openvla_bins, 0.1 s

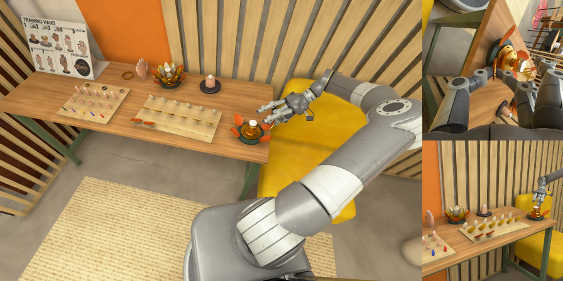R 294 -90 910, -69 55 46, -66 -23 -71, 0, tips 0 -11 175, 30 94 176, 0 9 177, -30 94 176. Base. Head -10 56. Camera 772, 0 -56 -83

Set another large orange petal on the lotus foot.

127 129 129 128 128 128 1 128 128 128 128 128 128 128 128 128 128 128 128 128 128 128 128 128
